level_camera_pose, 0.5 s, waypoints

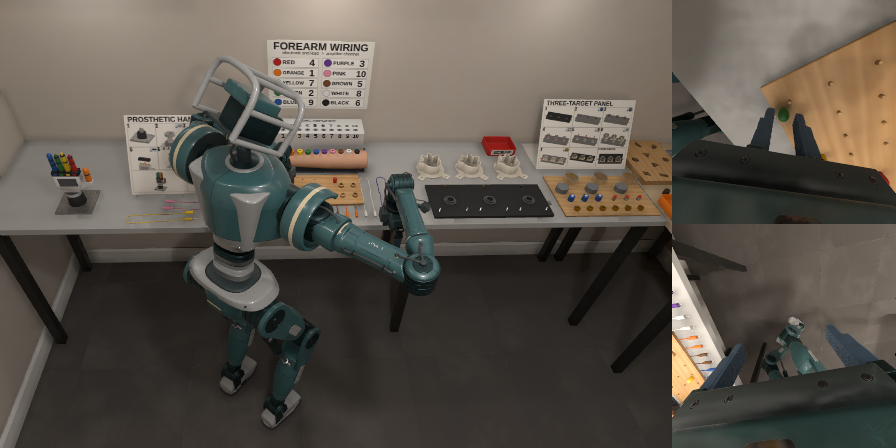R 239 1098 1060, 0 100 0, 15 0 -99, 110. L -126 1277 1419, 0 100 0, 54 0 84, 27. Base. Camera 2120, 4 71 71, 100 -6 0
R560774515500600500515500401110 L469819605500600500554500584027 B500500500

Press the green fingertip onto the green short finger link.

L469823605
